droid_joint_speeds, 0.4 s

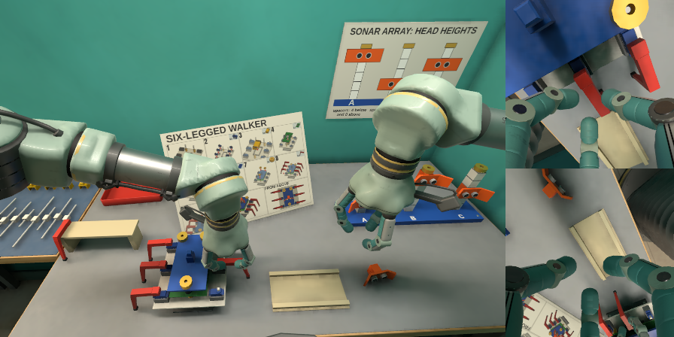R joints 101 65 -84 133 -118 121 98, 348 -289 225, 0 0 -100, -34 94 0, 31, tips 0 -23 147, 20 11 147, -20 12 147. L joints 102 6 -111 106 -111 79 67, 420 -43 108, 7 -3 -100, 98 -16 8, 25, tips 0 21 146, 18 -10 146, -17 -10 146. Torso joints 356. Base. Head -13 38. Camera 110 -22 603, 76 -18 -62, -23 -97 0

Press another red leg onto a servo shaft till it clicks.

[0.00, 0.00, 0.00, 0.00, 0.00, 0.00, 0.00, 0.79, 0.000, 0.000, 0.000, 0.000, 0.000, 0.000, 0.000, 0.000, 0.000, -0.01, 0.01, 0.01, -0.02, 0.01, 0.03, 0.10, 0.86, 0.000, -0.011, 0.000, -0.010, 0.005, 0.000, 0.009, 0.005, 0.000, 0.000, 0.000, 0.000, 0.000, 0.00, 0.00]
